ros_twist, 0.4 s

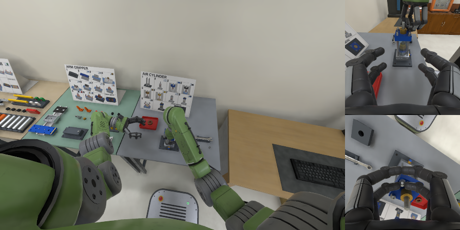R 420 50 148, 1 0 -100, -50 87 0, 0, tips 18 -7 129, 18 5 129, -18 11 131, -18 -12 131. L 461 259 160, 0 -97 -26, -100 0 0, 72, tips 18 44 147, 18 -44 147, -18 -43 147, -18 44 146. Base. Camera 106 13 843, 58 8 -81, 14 -99 0

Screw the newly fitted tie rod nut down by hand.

right_twist: {linear: {x: -0.003, y: 0.007, z: -0.001}, angular: {x: 0.00, y: 0.00, z: -0.44}}
right_gripper: {position: 0.000}
right_thumb: {thumb_x: 0.000, thumb_y: 0.006, thumb_z: -0.005}
right_index: {index_x: 0.000, index_y: -0.009, index_z: -0.008}
right_middle: {middle_x: 0.000, middle_y: -0.009, middle_z: -0.007}
right_ring: {ring_x: 0.000, ring_y: 0.010, ring_z: -0.005}
left_twist: {linear: {x: 0.000, y: 0.000, z: 0.000}, angular: {x: 0.00, y: 0.00, z: 0.00}}
left_gripper: {position: 0.072}
left_thumb: {thumb_x: 0.000, thumb_y: 0.000, thumb_z: 0.000}
left_index: {index_x: 0.000, index_y: 0.000, index_z: 0.000}
left_middle: {middle_x: 0.000, middle_y: 0.000, middle_z: 0.000}
left_ring: {ring_x: 0.000, ring_y: 0.000, ring_z: 0.000}
cmd_vel: {linear: {x: 0.000, y: 0.000}, angular: {z: 0.000}}
